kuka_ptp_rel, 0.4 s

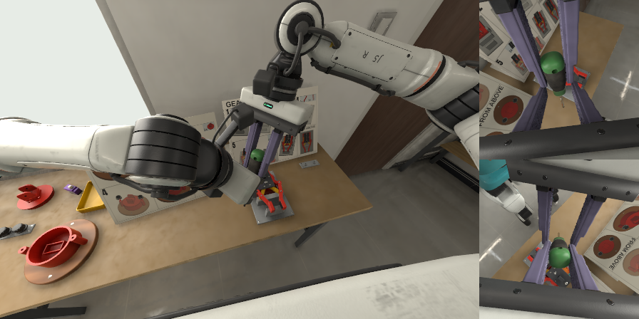R joints 92 37 -76 106 -70 96 122, 379 -94 268, -18 21 -96, 76 65 0, 33. L joints 89 20 -83 129 -118 77 -119, 365 -78 242, 37 -45 -81, -77 -64 0, 46. Torso joints 401. Base. Head -10 49. Camera 147 -14 568, 65 -12 -75, -17 -98 0

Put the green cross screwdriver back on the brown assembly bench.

R: GRIP(0.1)
L: PTP_REL {A1 -0.57, A2 -0.51, A3 -0.76, A4 -0.96, A5 -0.93, A6 -0.56, A7 -0.29}
